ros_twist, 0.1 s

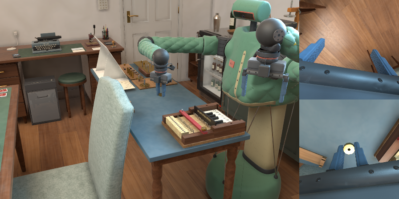R 686 78 934, 0 -1 -100, -55 84 0, 24. L 597 753 1166, 0 0 -100, -64 77 0, 110. Camera 1269 1499 1557, -31 -86 -39, -94 35 -2

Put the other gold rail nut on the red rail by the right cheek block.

right_twist: {linear: {x: -0.085, y: 0.211, z: 0.005}, angular: {x: -0.01, y: 0.01, z: 0.64}}
right_gripper: {position: 0.000}
left_twist: {linear: {x: -0.001, y: 0.001, z: 0.000}, angular: {x: 0.00, y: 0.00, z: 0.00}}
left_gripper: {position: 0.110}
